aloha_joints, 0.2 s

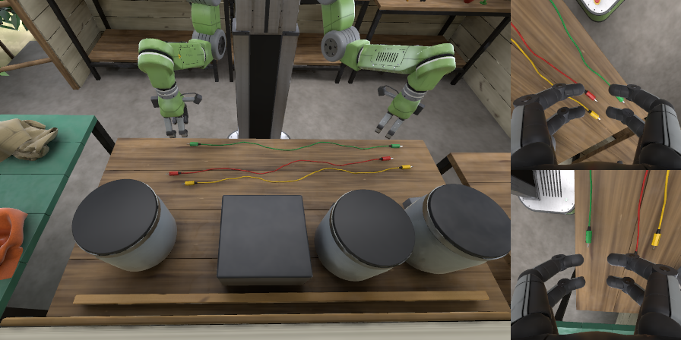R joints 19 11 -22 128 107 162 83, 388 -303 113, 0 0 -100, 100 10 0, 30, tips 18 -23 131, 18 23 131, -18 23 131, -18 -23 130. L joints 33 -2 19 97 118 150 42, 391 400 110, 0 0 -100, -74 68 0, 31, tips 18 24 131, 18 -23 130, -18 -23 130, -18 23 130. Torso joints 806. Base. Camera 943 -81 709, -55 3 -84, 2 100 2
[0.583, -0.037, 0.325, 1.694, 2.065, 2.620, 0.737, 0.24, 0.018, 0.024, 0.131, 0.018, -0.023, 0.130, -0.018, -0.023, 0.130, -0.018, 0.023, 0.130, 0.329, 0.196, -0.380, 2.237, 1.866, 2.834, 1.444, 0.24, 0.018, -0.023, 0.131, 0.018, 0.023, 0.131, -0.018, 0.023, 0.131, -0.018, -0.023, 0.130, 0.806, 0.000, 0.000, 0.000]

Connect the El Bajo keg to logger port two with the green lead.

[0.660, -0.004, 0.365, 1.622, 2.058, 2.624, 1.091, 0.24, 0.018, 0.024, 0.131, 0.018, -0.023, 0.130, -0.018, -0.023, 0.130, -0.018, 0.023, 0.130, 0.249, 0.115, -0.340, 2.288, 1.850, 2.860, 1.598, 0.23, 0.018, -0.023, 0.131, 0.018, 0.023, 0.131, -0.018, 0.023, 0.131, -0.018, -0.023, 0.131, 0.790, 0.000, 0.000, 0.000]
